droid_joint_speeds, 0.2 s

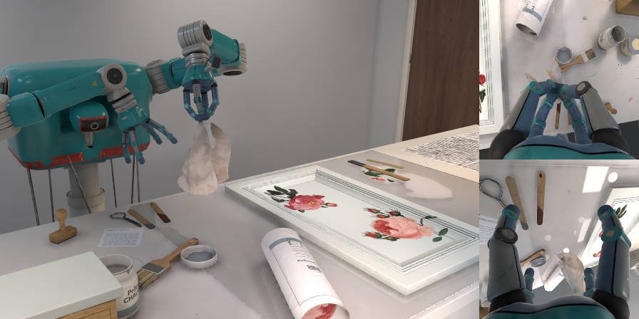R joints 85 25 -58 104 74 -84 48, 420 59 184, 25 36 -90, 65 63 43, 126, tips 0 -73 123, 72 0 123, 0 73 123, -72 0 123. L joints 97 46 -64 81 -97 80 13, 599 118 300, 49 -20 -85, 58 -65 48, 0, tips 0 2 119, 4 0 118, 0 -9 121, -6 0 120. Torso joints 477. Camera 1605 -476 566, -78 54 -30, 57 82 1

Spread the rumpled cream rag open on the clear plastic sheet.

[0.00, 0.00, 0.00, 0.00, 0.00, 0.00, 0.00, 0.00, 0.000, 0.000, 0.000, 0.000, 0.000, 0.000, 0.000, 0.000, 0.000, 0.000, 0.000, 0.000, 0.01, 0.02, 0.01, 0.01, 0.01, 0.01, -0.01, 1.00, 0.000, 0.000, 0.000, 0.000, 0.000, 0.000, 0.000, 0.000, 0.000, 0.000, 0.000, 0.000, 0.000]
